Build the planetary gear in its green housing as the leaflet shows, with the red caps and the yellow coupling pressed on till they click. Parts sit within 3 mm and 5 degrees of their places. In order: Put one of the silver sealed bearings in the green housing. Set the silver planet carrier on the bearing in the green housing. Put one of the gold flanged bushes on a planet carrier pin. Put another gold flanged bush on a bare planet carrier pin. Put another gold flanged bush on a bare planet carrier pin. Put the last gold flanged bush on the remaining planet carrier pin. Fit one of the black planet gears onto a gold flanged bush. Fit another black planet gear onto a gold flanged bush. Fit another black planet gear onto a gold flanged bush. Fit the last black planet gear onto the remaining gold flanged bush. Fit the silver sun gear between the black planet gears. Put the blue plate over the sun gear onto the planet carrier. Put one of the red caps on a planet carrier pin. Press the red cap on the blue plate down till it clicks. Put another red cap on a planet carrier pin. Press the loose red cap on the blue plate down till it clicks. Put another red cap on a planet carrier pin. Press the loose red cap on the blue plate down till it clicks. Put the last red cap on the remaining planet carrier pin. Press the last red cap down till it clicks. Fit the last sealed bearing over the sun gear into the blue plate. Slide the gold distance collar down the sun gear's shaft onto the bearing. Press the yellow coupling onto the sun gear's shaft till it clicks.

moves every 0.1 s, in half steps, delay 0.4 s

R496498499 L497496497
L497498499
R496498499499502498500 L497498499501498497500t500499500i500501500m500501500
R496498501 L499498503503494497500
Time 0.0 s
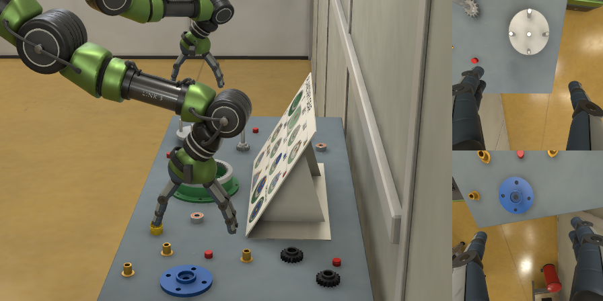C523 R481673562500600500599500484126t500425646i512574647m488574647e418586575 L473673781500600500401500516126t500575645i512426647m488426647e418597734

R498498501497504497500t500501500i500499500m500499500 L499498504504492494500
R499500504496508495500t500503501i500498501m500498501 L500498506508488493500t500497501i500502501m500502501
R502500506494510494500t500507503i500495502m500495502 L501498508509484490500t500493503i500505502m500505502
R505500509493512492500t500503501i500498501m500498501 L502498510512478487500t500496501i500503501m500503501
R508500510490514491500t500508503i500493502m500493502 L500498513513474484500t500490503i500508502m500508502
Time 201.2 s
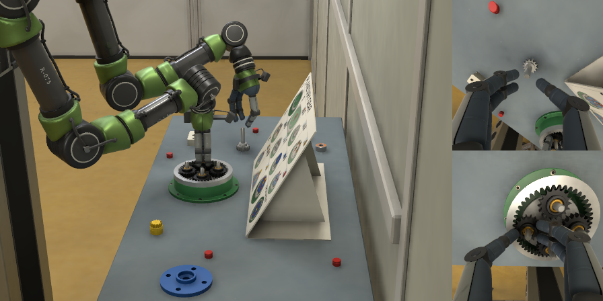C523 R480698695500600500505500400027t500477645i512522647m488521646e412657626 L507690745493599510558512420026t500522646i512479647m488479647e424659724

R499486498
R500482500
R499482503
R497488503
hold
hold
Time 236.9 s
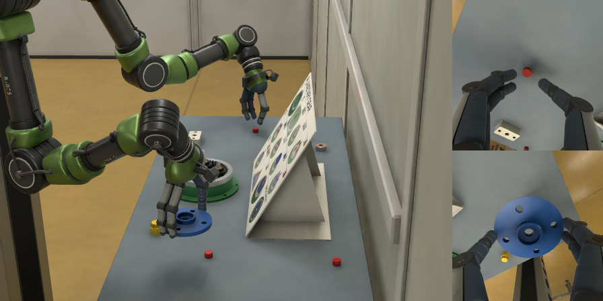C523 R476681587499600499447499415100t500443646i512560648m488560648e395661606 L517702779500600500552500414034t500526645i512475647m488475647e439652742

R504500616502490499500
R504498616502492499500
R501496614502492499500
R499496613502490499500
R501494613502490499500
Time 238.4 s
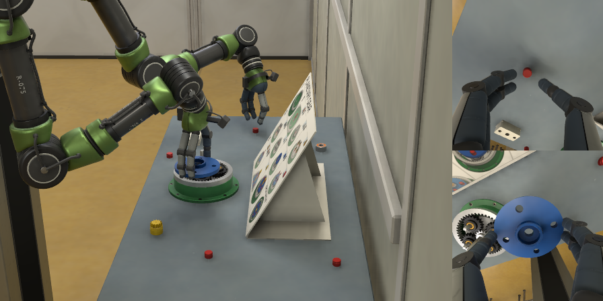C523 R479681656499600498464498407100t500443646i512560648m488560648e399660613 L517702779500600500552500414034t500526645i512475647m488475647e439652742

R499496560
R499496549502496499500
R500496540502496499500
R500496534
R501496532
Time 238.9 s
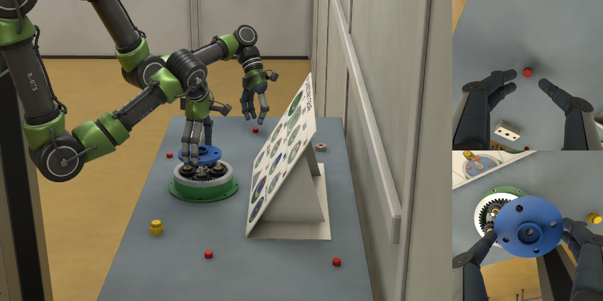C523 R479682672499600498468498405100t500443646i512560648m488560648e405659618 L517702779500600500552500414034t500526645i512475647m488475647e439652742

R500498530500498500500
R500500528
R500500528500496500500
R500502528
R499504522
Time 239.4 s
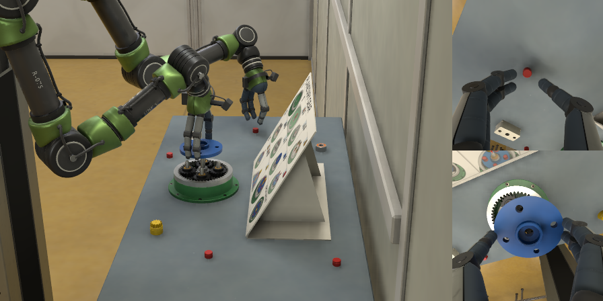C523 R480681679499600499470499405100t500443646i512560648m488560648e407659620 L517702779500600500552500414034t500526645i512475647m488475647e439652742

R499506515
R498506507
hold
hold
hold
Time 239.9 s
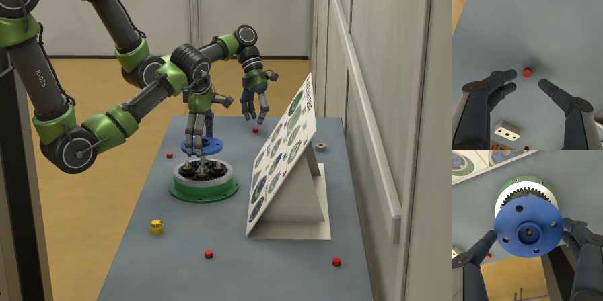C523 R480682685499600499472498404100t500443646i512560648m488560648e409658623 L517702779500600500552500414034t500526645i512475647m488475647e439652742

hold
R497500497
R497504497501500497500
R499508496
R499510496
R497510499
R497510499
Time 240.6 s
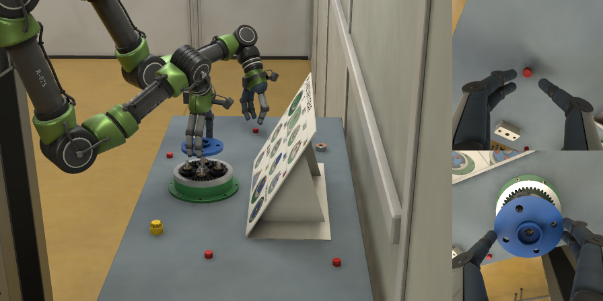C523 R480683686499600499472498404100t500443646i512560648m488560648e409658623 L517702779500600500552500414034t500526645i512475647m488475647e439652742

R497512499
R497516499
R497518499
R497522499
R497520499
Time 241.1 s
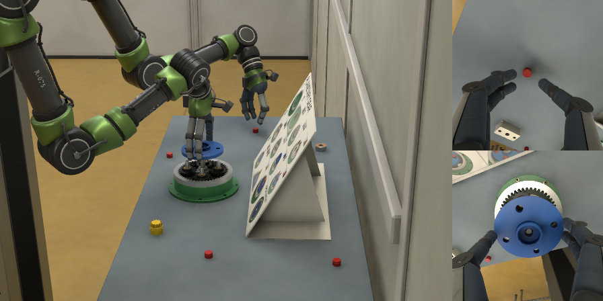C523 R480685685500600499472499404100t500443646i512560648m488560648e408658622 L517702779500600500552500414034t500526645i512475647m488475647e439652742

R497518499
hold
R497506499
hold
hold
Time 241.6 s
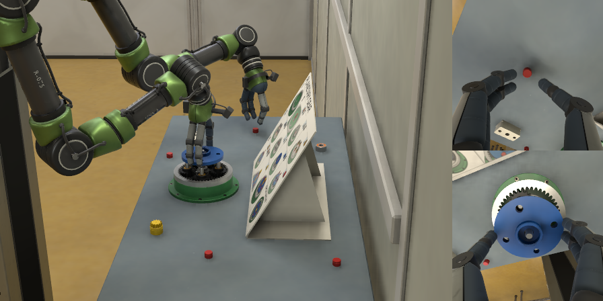C523 R480690685500600499471499404100t500443646i512560648m488560648e407659621 L517702779500600500552500414034t500526645i512475647m488475647e439652742

hold
R497498499
R497500497
R497502497
R497506497
R497506499
